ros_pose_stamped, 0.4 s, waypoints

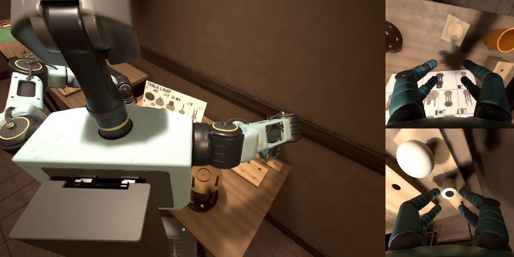R 372 -587 47, -27 -10 -96, 35 -94 0, 34, tips 19 -25 131, 19 25 131, -19 25 131, -19 -25 131. L 479 156 195, 1 2 -100, 54 84 2, 45, tips 19 31 131, 19 -30 131, -19 -31 131, -19 31 131. Base. Camera -198 -160 857, 69 0 -72, 2 -100 2
right_pose: {position: {x: 0.3722, y: -0.5872, z: 0.0467}, orientation: {x: 0.973, y: 0.177, z: -0.146, w: 0.027}}
right_gripper: {position: 0.0338}
right_thumb: {thumb_x: 0.0187, thumb_y: -0.0251, thumb_z: 0.1307}
right_index: {index_x: 0.0186, index_y: 0.0249, index_z: 0.1314}
right_middle: {middle_x: -0.0186, middle_y: 0.0252, middle_z: 0.1308}
right_ring: {ring_x: -0.0186, ring_y: -0.0248, ring_z: 0.1312}
left_pose: {position: {x: 0.4787, y: 0.1561, z: 0.1947}, orientation: {x: 0.281, y: 0.960, z: 0.011, w: 0.004}}
left_gripper: {position: 0.0454}
left_thumb: {thumb_x: 0.0189, thumb_y: 0.0312, thumb_z: 0.1311}
left_index: {index_x: 0.0186, index_y: -0.0305, index_z: 0.1307}
left_middle: {middle_x: -0.0186, middle_y: -0.0309, middle_z: 0.1313}
left_ring: {ring_x: -0.0186, ring_y: 0.0305, ring_z: 0.1311}
base: {forward: 0.0000, left: 0.0000, turn_left: 0.000}

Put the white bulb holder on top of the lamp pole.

right_pose: {position: {x: 0.3721, y: -0.5874, z: 0.0469}, orientation: {x: 0.973, y: 0.177, z: -0.146, w: 0.026}}
right_gripper: {position: 0.0175}
right_thumb: {thumb_x: 0.0187, thumb_y: -0.0141, thumb_z: 0.1307}
right_index: {index_x: 0.0186, index_y: 0.0128, index_z: 0.1314}
right_middle: {middle_x: -0.0186, middle_y: 0.0142, middle_z: 0.1308}
right_ring: {ring_x: -0.0186, ring_y: -0.0128, ring_z: 0.1312}
left_pose: {position: {x: 0.4784, y: 0.1564, z: 0.1949}, orientation: {x: 0.281, y: 0.960, z: 0.011, w: 0.004}}
left_gripper: {position: 0.0456}
left_thumb: {thumb_x: 0.0189, thumb_y: 0.0303, thumb_z: 0.1313}
left_index: {index_x: 0.0186, index_y: -0.0302, index_z: 0.1307}
left_middle: {middle_x: -0.0186, middle_y: -0.0303, middle_z: 0.1314}
left_ring: {ring_x: -0.0186, ring_y: 0.0309, ring_z: 0.1312}
base: {forward: 0.0001, left: -0.0001, turn_left: 0.000}
